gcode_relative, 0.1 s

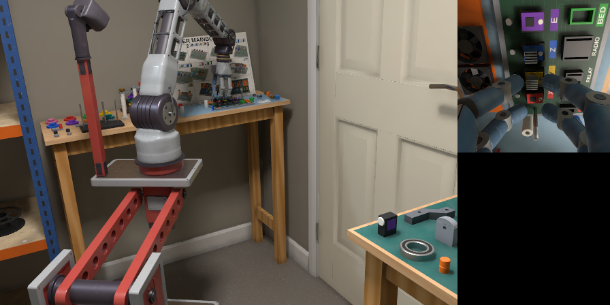R 815 -137 892, -8 11 -99, -83 -56 0, 19, tips 18 -18 147, 18 17 147, -18 16 146, -18 -16 146. Base. Camera -1076 -506 1272, 93 17 -32, 16 -98 -6

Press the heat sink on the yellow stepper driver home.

G91 G1 X0.2 Y0.5 Z4.5 A0.0 B0.0 C-0.8 S18.7
